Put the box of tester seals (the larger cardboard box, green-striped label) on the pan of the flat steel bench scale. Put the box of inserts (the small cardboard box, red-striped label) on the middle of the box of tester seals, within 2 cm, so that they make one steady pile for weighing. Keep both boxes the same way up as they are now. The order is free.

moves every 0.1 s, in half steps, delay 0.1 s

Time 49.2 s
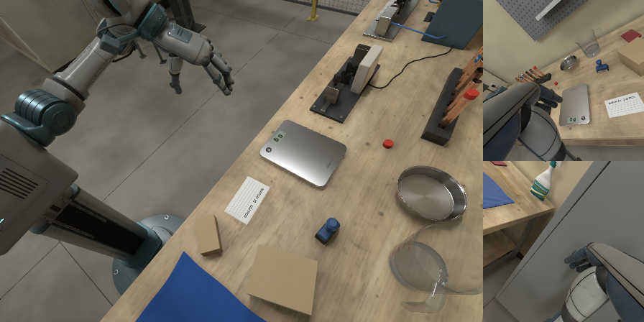C557 R355607150500600500589500454093t515490622i521603619m504605623r487605619l472601598e277607203 L469584350501600500401501515093t515510622i521397619m504395623r487394619l472398598e403583415

hold
Lt500502500i500498499m500499500
Lt500509498i500490495m500494497r500497499l500499500
Lt498518493i500480488m500485491r500491495l499494496
Lt500522487i500476482m500479485r500480487l499489492
Lt502518486i500484486m500481485r500480485l498484485
Lt500510490i500492491m500490491r500485488l498485485
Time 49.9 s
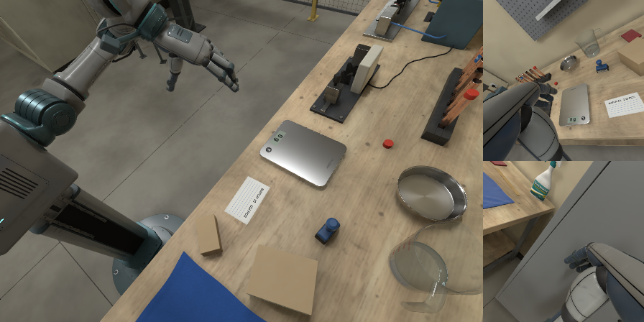C557 R355607150500600500589500454093t515490622i521603619m504605623r487605619l472601598e277607203 L469584350501600500401501515093t514531613i521374606m504377612r487380611l471390593e403583415

Lt500504495i500498496m500494494r500495494
Lt499501498i500499498r500495495
Lt500500499i500502501m500500499r500499499l499498498
L504504488500506500500t500492506i500510508m500510509r500505504l501504505
L511510471501516497500t500491508i500507506m500506506r500506505l501503504
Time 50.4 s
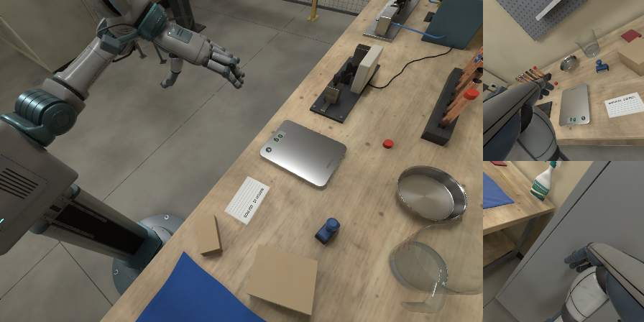C557 R355607150500600500589500454093t515490622i521603619m504605623r487605619l472601598e277607203 L470584350501600500401501516093t515537606i521371600m504370604r487369601l469378579e403583415

L519518456503524495500t500492505i500504502m500502501r500506505l501504504e513494489
L523522444504530494500t500498500i500504504m500504503r500505504l501504504e520496485
L526524439504534494500t500498502i500503504r500504504e523494482
L525524435502534493500t500498503i500503503l501501501
L525524435502534493500t500488508i500504502m500502501r500501501l501500501
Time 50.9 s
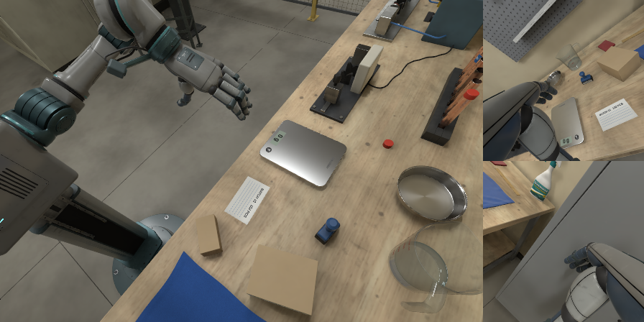C557 R355607150500600500589500454093t515490622i521603619m504605623r487605619l472601598e277607203 L475589336505600503409503541093t515528613i521380609m504379612r487378609l471384587e407580411

L525524437502534493500t500500501i500501500l501501501
L527526436502536493500l500500501
L527526436502536493500t500505497
L525524437502534493500
L525524437504534492500
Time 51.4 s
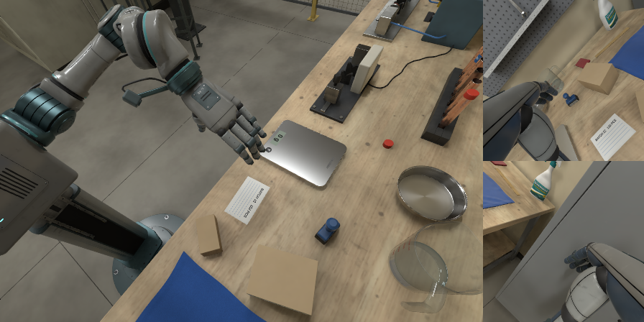C557 R355607150500600500589500454093t515490622i521603619m504605623r487605619l472601598e277607203 L482596319511599504427506568093t515526615i521381609m504380613r487379609l471384587e413575404

L525524437504534492500
L525524437502534493500
L527524436502534493500
L528524438502534493500
L525524437502536493500
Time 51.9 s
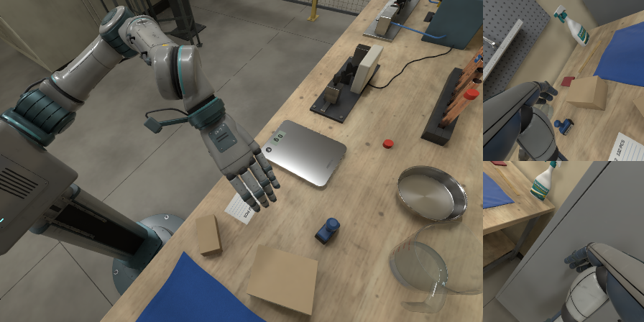C557 R355607150500600500589500454093t515490622i521603619m504605623r487605619l472601598e277607203 L489602302518598503453506588093t515526615i521381609m504380613r487379609l471384587e420572393

L525524437502536493500
L527526436502534493500
L526526439504534492500
L524526439504532492500
L526526439502534493500
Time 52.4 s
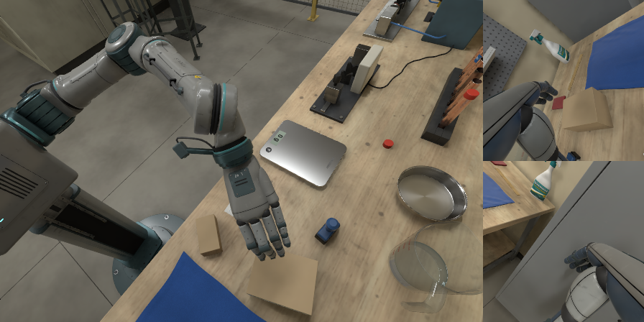C557 R355607150500600500589500454093t515490622i521603619m504605623r487605619l472601598e277607203 L497609284524597499485505599093t515526615i521381609m504380613r487379609l471384587e429573376

L527528441503534495500
L525532443504532494500
L525536441504534492500
L523540444504534492500
L518542458503528495500
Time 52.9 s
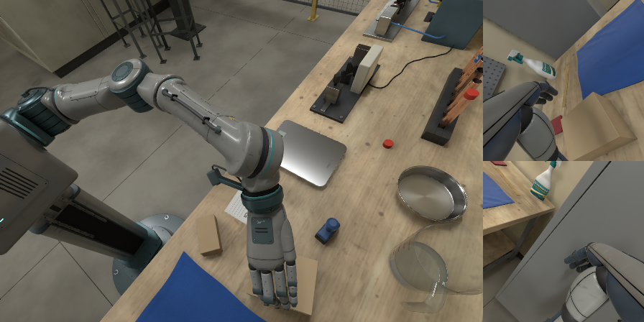C557 R355607150500600500589500454093t515490622i521603619m504605623r487605619l472601598e277607203 L503618268528596493517502598093t515526615i521381609m504380613r487379609l471384587e434581353

L512538473503518495500
L508526487501508496500
L503510497499502498500
hold
hold
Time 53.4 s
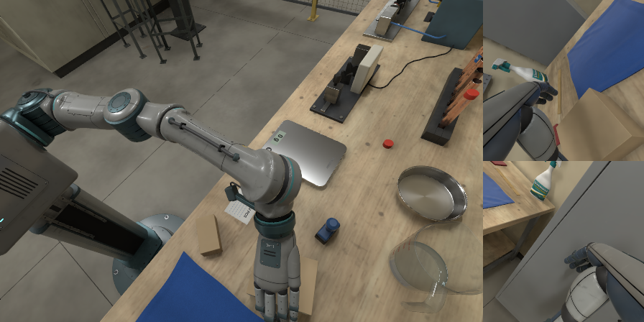C557 R355607150500600500589500454093t515490622i521603619m504605623r487605619l472601598e277607203 L506625262529595491529500596093t515526615i521381609m504380613r487379609l471384587e432587337

L500502500
L499518503
L500534506500502500500
L500542506
L501542502
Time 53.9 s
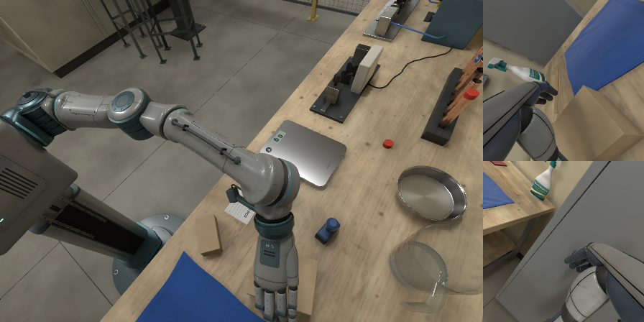C557 R355607150500600500589500454093t515490622i521603619m504605623r487605619l472601598e277607203 L505630263530595491530500595093t515526615i521381609m504380613r487379609l471384587e433588339

L500538500
L500532500
L500518500
hold
hold
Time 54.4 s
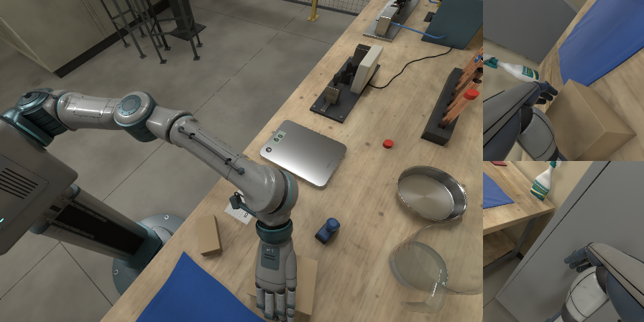C557 R355607150500600500589500454093t515490622i521603619m504605623r487605619l472601598e277607203 L506638263529595491530500595093t515526615i521381609m504380613r487379609l471384587e434592340

hold
L500500500t500493504i500511508m500510508r500513508l501511509
Lt500487506
Li500513508m500511507r500513508l501511509
Li500514506m500513504r500511504l500510506
Lt500501500i500502501m500513503r500511502l500509505
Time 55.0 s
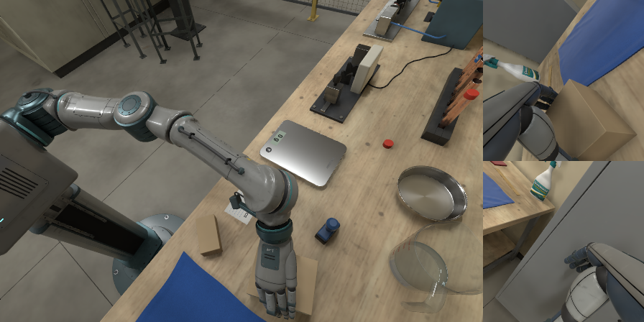C557 R355607150500600500589500454093t515490622i521603619m504605623r487605619l472601598e277607203 L505637263529595490530500595093t515516620i521391617m504391621r487393618l472396597e434592340

Lt500511495m500510502r500506500l500508504
Lm500506500r500504500l500503502
Lt500493502i500507503m500501500r500502500
Lt501464507i500516505m500506501
Lt502448504i499524505m500511500
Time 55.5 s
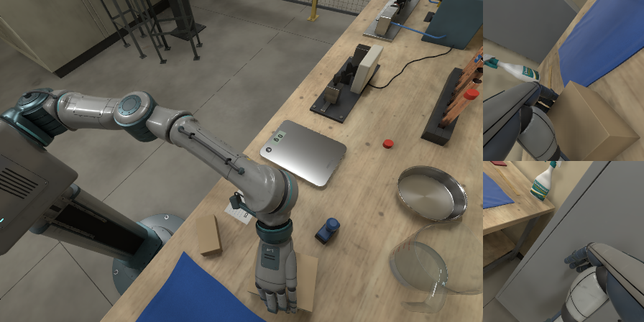C557 R355607150500600500589500454093t515490622i521603619m504605623r487605619l472601598e277607203 L505638263529595490530500595093t515518619i521396619m504402623r488402619l472404601e434592340

Lt503449500i499526504m500513500
Lt503453499i499528505m500514500r500508501
Lm500515500r500510501
L499494498
L499480498m500513500r500504501
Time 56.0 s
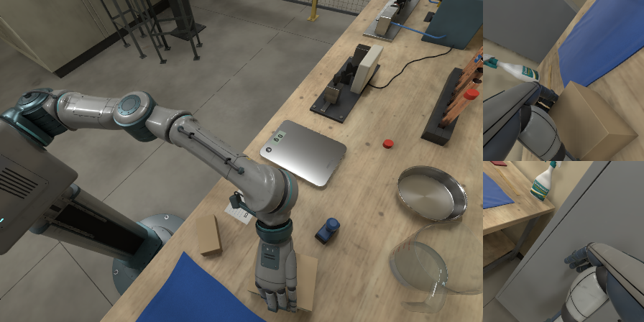C557 R355607150500600500589500454093t515490622i521603619m504605623r487605619l472601598e277607203 L505637263529595491530500595093t515511622i521398619m504404623r487404619l472404601e434592340

L500462500t501454499r500501500
L500446500e497484492
L500444500t499454499r501505501e497484484
L497454499r501503501e497486486
L500472500e499492490
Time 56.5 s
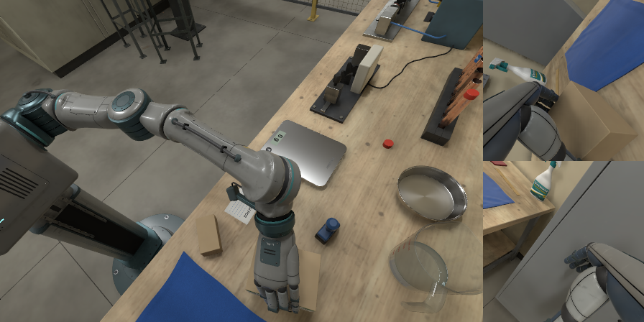C557 R355607150500600500589500454093t515490622i521603619m504605623r487605619l472601598e277607203 L505626263529595490530500595093t516511622i521398619m504404623r488404620l472404601e433588339

L500486500t499455499r500507501e501494496
hold
hold
hold
L503480509500494500500
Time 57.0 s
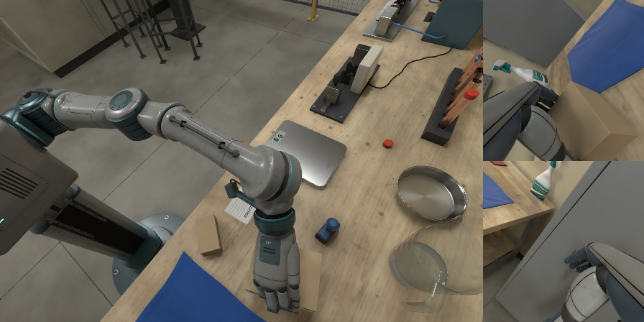C557 R355607150500600500589500454093t515490622i521603619m504605623r487605619l472601598e277607203 L505624263529595491530500595093t515511622i521398620m504404623r487405620l472404601e432587338

L506460523500488500500
L507442540500480500500t498455499
L507430552500474500500
L508428567500472500500
L504434577500470500500
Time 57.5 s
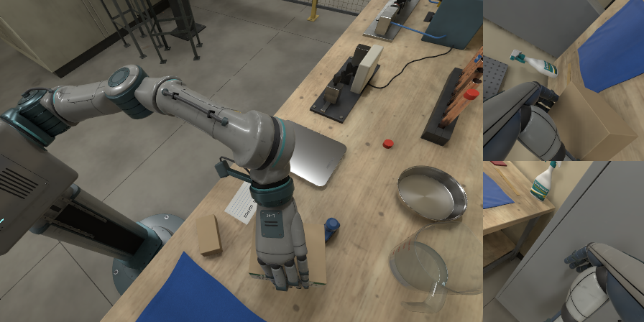C557 R355607150500600501589500454093t515490622i521603619m504605623r487605619l472601598e277607203 L507611273531595496513500599093t514511622i521398620m504404623r487404620l472404601e433580348

L499450587500470500500
L496464594500470500500
L492484597500470500500e479494596
L493496599500470500500t499456499m501513500
L499502599500472500500
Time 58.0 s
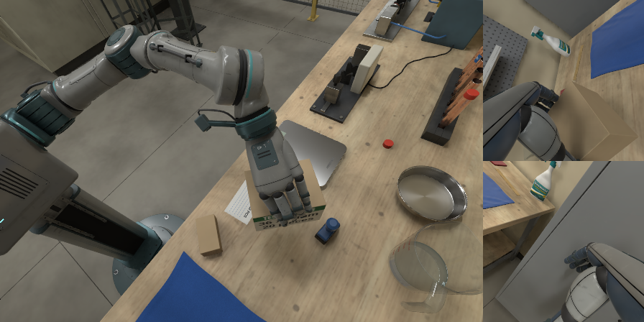C557 R355607150500600501589500454093t515490622i521603619m504605623r487605619l472601598e277608203 L507601298531595505484500599093t514511621i521398620m504404623r487404620l472404601e429573373

L510502598501470502500
L525504595501470502500
L539504590500470500500
L549504585500470500500e498508513
L559506582502470499500e506508498
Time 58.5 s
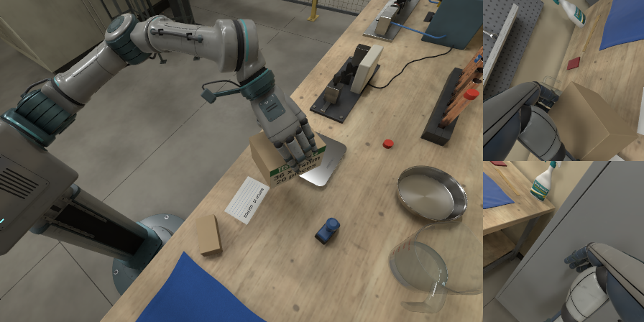C557 R355607150500600500589500454093t515490622i521603619m504605623r487605619l472601598e277608203 L514603324528595513457501590093t514511621i521398620m504405623r488404620l472404601e424574389

L562516572502472499500t499457499
L563530568502470499500
L554552556502470499500
L544572542502470499500
L528584528501472497500
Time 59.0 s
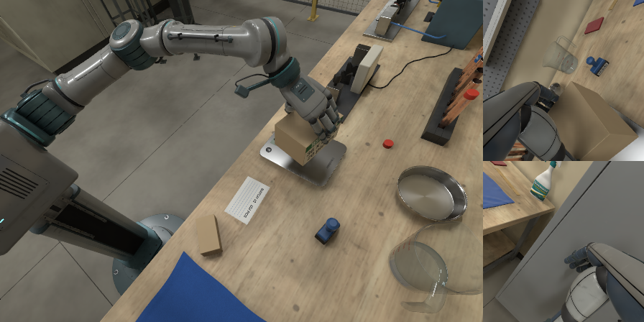C557 R355607150500600500589500454093t515490622i521603619m504605623r487605619l472601598e277607203 L529612343522595520434500575093t514511621i521398620m504405623r488404620l472404601e426577386

L516586516499474498500
L506568506500482500500e503522503
L502550499500490500500t499458499m500513500r500507501
L499536498
L499524498
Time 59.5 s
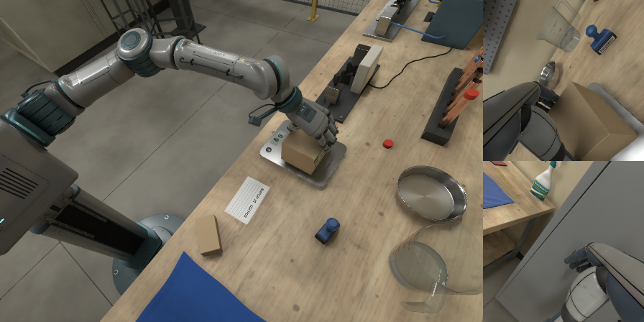C557 R355607150500600500589500454093t515490622i521603619m504605623r487605619l472601598e277607203 L533631346519595524421500562093t514511621i521398620m504405623r487404620l472404601e427582386

L498512501502500499500
hold
hold
Lt500459500
L500502500
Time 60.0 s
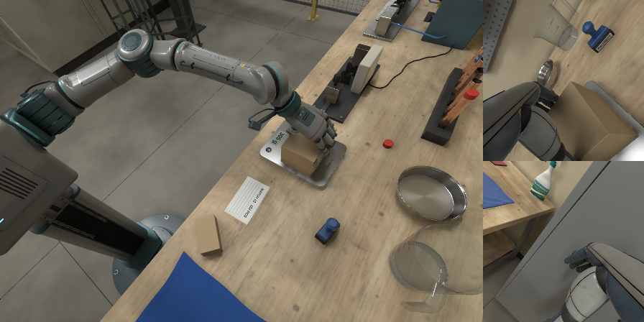C557 R355607150500600500589500454093t515490622i521603619m504605623r487605619l472601598e277607203 L533633346519595524421500562093t514511621i521398620m504405623r487405620l472404601e427583386

L500508500
L500512500
hold
hold
L501514502t500469502i500519504m500510501r501506501
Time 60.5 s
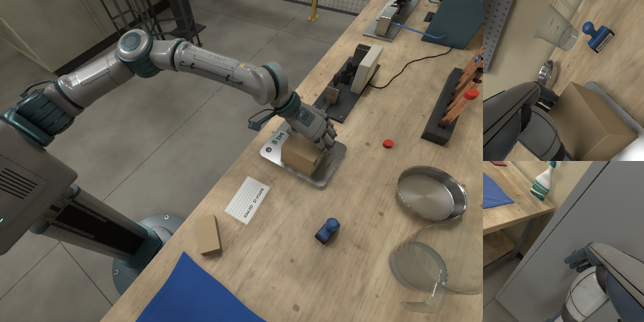C557 R354607150500600500589500454093t515490622i521603619m504605623r487605619l472601598e277607203 L533633346519595524421500561093t513512621i520398620m504405623r487405620l472404601e427583386

Lt500489502i500506502m500503500r500502500
Lt500501500i500499500m500499500r500499500l500499500
Lt500503498i500497499m500497500r500497500l500497499
Lt499504497i500496498m500495500r500498501l500496498
Lt503511494i501487491m500482493r501481493l500485490
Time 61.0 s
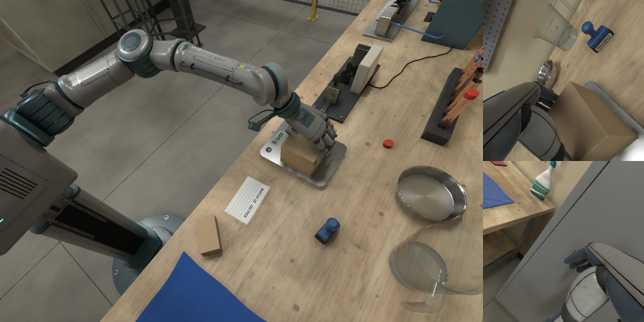C557 R354607150500600500589500454093t515490622i521603619m504605623r487605619l472601598e277607203 L532634346519595524421500562093t513515620i520394618m503402624r487402620l472403601e427583386

Lt503515491i501487490m501485493r501483493
Lt504512491i501491493m501486493
Lt500506493i501498499r500493496l499495496
Li500501502m500496498
Lt500499499
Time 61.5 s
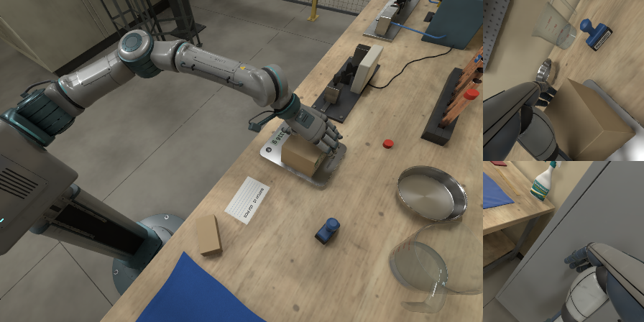C557 R355607150500600500589500454093t515490622i521603619m504605623r487605619l472601598e277607203 L532635346519595524421500562093t514532609i521382610m504383616r488383612l471388590e427583386

Lt501498501i500501501
Li500501500
Lt501498502
hold
L502502499t501498502
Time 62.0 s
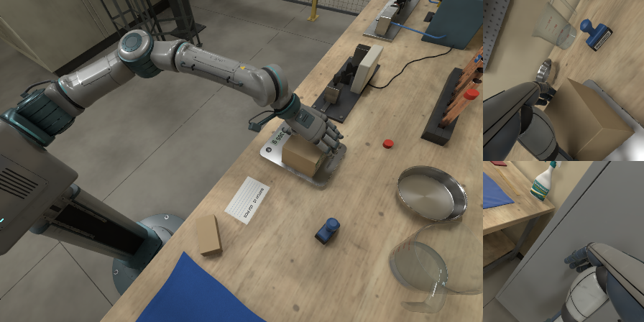C557 R355607150500600500589500454093t515490622i521603619m504605623r487605619l472601598e277607203 L532635346519595524421500562093t514530610i521384611m504382615r488381611l471387589e427583386

Lt501498501
hold
Lt500499500
Lt500500499
Lt500501499
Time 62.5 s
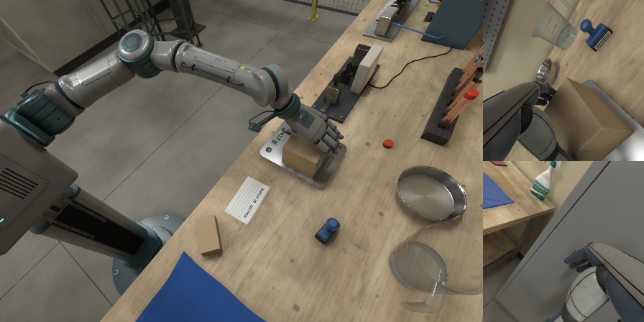C557 R355607150500600500589500454093t515490622i521603619m504605623r487605619l472601598e277607203 L533635346519595524421500562093t514530610i521384611m504382615r488381611l471387589e427583386

Lt500502499
Lt500502499
Lt500502499
Lt500502499
Lt500501500
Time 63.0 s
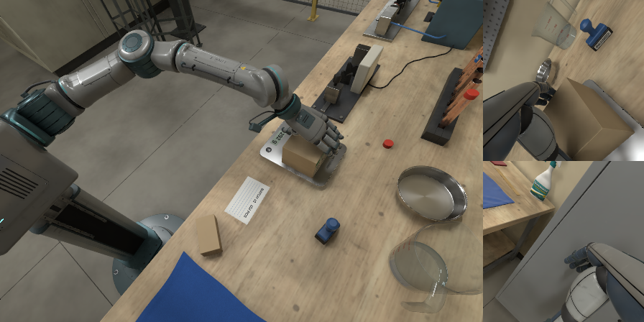C557 R355607150500600500589500454093t515490622i521603619m504605623r487605619l472601598e277607203 L533635346519595524421500562093t514532608i521384611m504382615r488381611l471387589e428583386

Lt501496505
Lt501492506
Lt500493505
Lt500495502
L500496500
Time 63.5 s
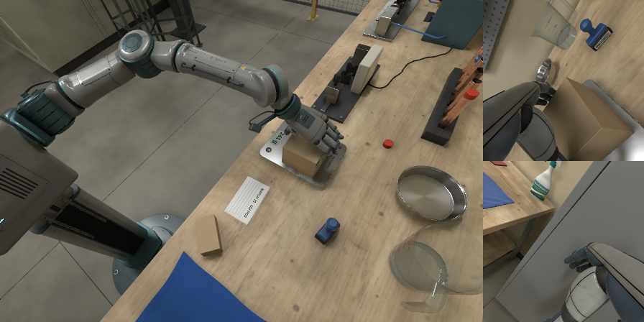C557 R355607150500600500589500454093t515490622i521603619m504605623r487605619l472601598e277607203 L533635346519595524421500562093t515524615i521384611m504382615r488381611l471387589e427583386

L500478500
L496460495498498501500
L475452477496490501500
L449458456494482502500
L432472441492476501500
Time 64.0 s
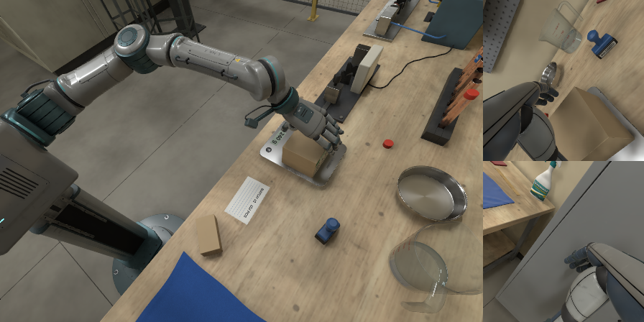C557 R355607150500600500589500454093t515490622i521603619m504605623r487605619l472601598e277607203 L529627343517596523418501558093t515523615i521384611m504382615r488381611l471387589e426580387

L425486432490472501500e483480518
L424498430491472503500
L424502430489470504500
L422504431489470504500
L422504429489470504500e500474481
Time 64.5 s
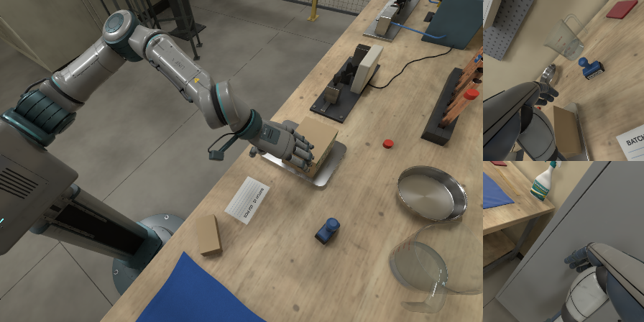C557 R355607150500600500589500454093t515490622i521603619m504605623r487605619l472601598e277607203 L508624325511598518406504534093t515523615i521384611m504382615r488381611l471387589e422573390

L422504429489470506500e503474472
L422506431489472506500e503470465
L422506431491472503500e503464457
L422508429491470503500e502462449
L422510429489470504500e501462441
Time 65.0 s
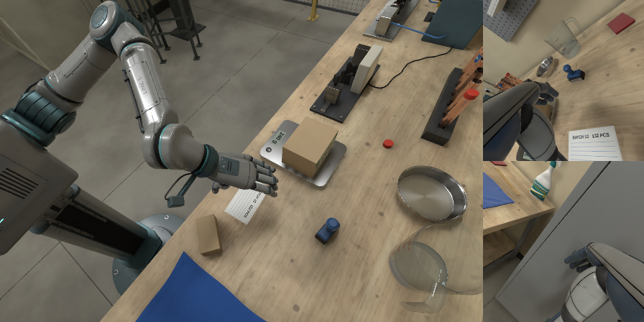C557 R355607150500600500589500454093t515490622i521603619m504605623r487605619l472601598e277607203 L486626306505599510400504507093t515523615i521384611m504382615r488381611l471387589e422565383

L422514431489470504500e499462435
L428520436491470503500e498468431
L434528440491474503500e498474431
L453532459492482503500e500488449
L473532477496490501500
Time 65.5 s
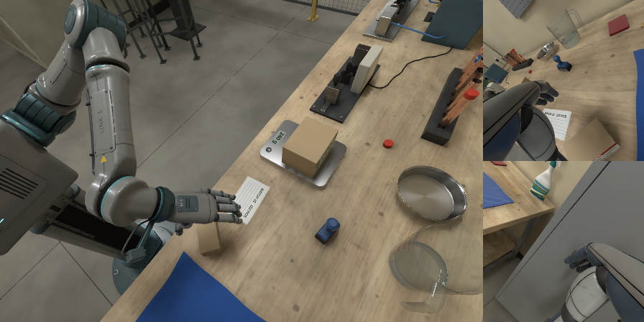C557 R355607150500600500589500454093t515490622i521603619m504605623r487605619l472601598e277607203 L466631288501600501402501481093t515523615i521384611m504382615r488381611l471387589e422556365

L489522491499494503500
hold
hold
hold
L499516503500502500500t500496502i500505504m500506504r500506504l501506505
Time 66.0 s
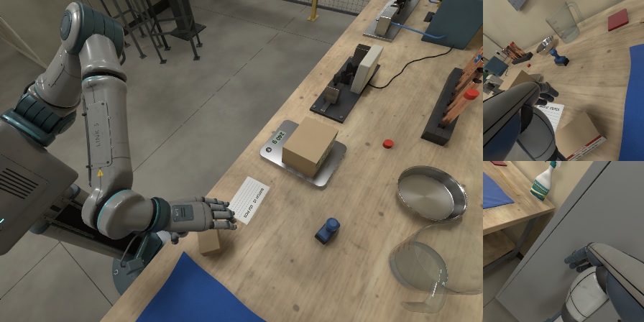C557 R355607150500600500589500454093t515490622i521603619m504605623r487605619l472601598e277607203 L464635286500600500403500477093t515523615i521384611m504382615r488381611l471387589e422555360

L497534505t500488506i500511508m500512508r500512508l501512509
L497542505500502500500i500512507m500512507r500512507
L499542503i500514506m500513504r500514504l500509506e512518498
L500534500i500512504m500512501r500508501l500508505
L500530500m500506500r500506500
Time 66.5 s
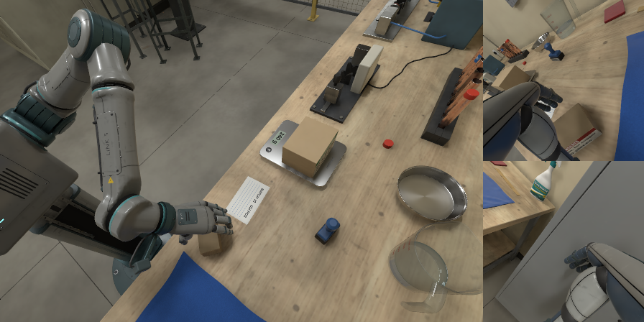C557 R355607150500600500589500454093t515490622i521603619m504605623r487605619l472601598e277608203 L464644287500600501402500478093t515512621i521399620m504397623r488397619l472400599e424558359

L500516500t500493500m500505500r500505500l500503501
Lt500496500i500499499m500501500l500501501
L500500500t500482502i500506501m500506500
Lt500494500i500501500m500501500
Lt500489501i500496499m500503500
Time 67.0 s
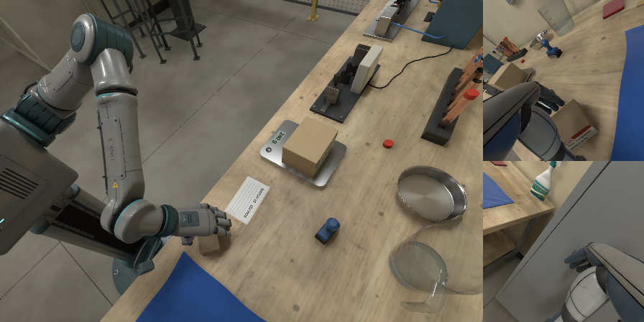C557 R355607150500600500589500454093t515490622i521603619m504605623r487605619l472601598e277607203 L464647287500600500402500478079t515500623i521407622m504406623r488404619l472405602e425560358

Lt500500499i500513501m500506500r500506500l500505502
Lt500491499i500522502m500512500r500512500l500510504
Lt500492499i500501501m500512500r500512500
Lt500491500i500502500m500512500r500512500l500509503
Lt500493500i500506500m500512500r500512500l500510502
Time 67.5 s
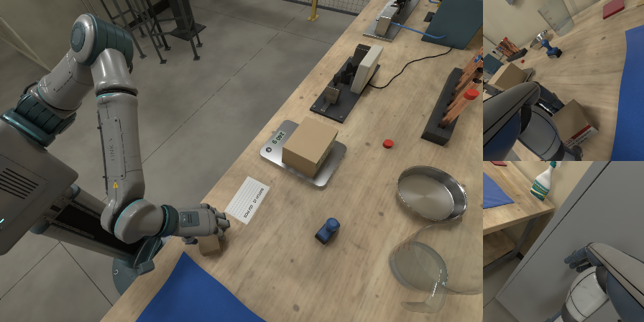C557 R355607150500600500589500454093t515490622i521603619m504605623r487605619l472601598e277607203 L464647287500600500402500478058t515490622i521416623m504418623r488415619l472414605e425560358

Lt500494500i500511500m500510500r500512500l500511502
Li500509500m499500500r500505500l500509501
Lt500502500m500501500r500503500l500508501
Lt501485497i500512498m500505498
Lt502467491i499520496m500511497r500504499
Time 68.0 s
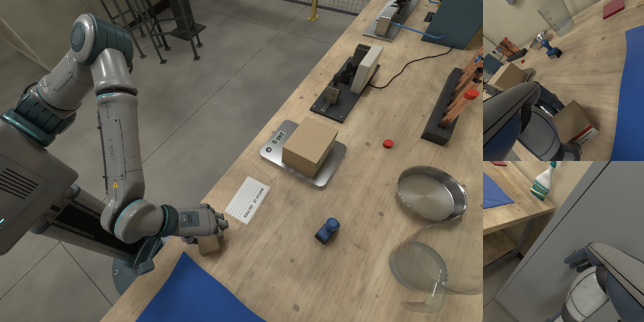C557 R355607150500600500589500454093t515490622i521603619m504605623r487605619l472601598e277607203 L464647287500600500402500478048t515488622i521425623m504425623r488426620l472428608e425560358

Lt504455484i499525494m500513496r500507499l501501500
Lt503457484l501500500
Lt504456482i500528493m501515496
Lt503456482i500529493r500507499
Lt503457482l500499500
Lt502458484i499528493
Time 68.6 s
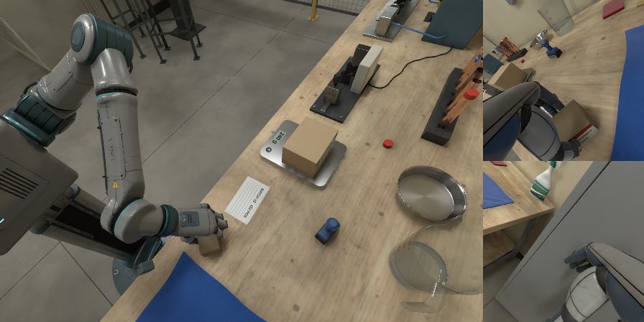C557 R355607150500600500589500454093t515490622i521603619m504605623r487605619l472601598e277607203 L464647287500600500402500478043t516484622i522426623m504427623r487428620l473428608e425560358

Lt501463487i498525494m500513496
L500498500t500470491i498520496m500511497r501506499l500499500
L500488500t499476494i499517497m500509498r501505499
L500472500t498479494i500516497m501508498r501504499l500499500
L500454500t498480495i500514497m501507498e490486514
L500444500i500514498e489484516
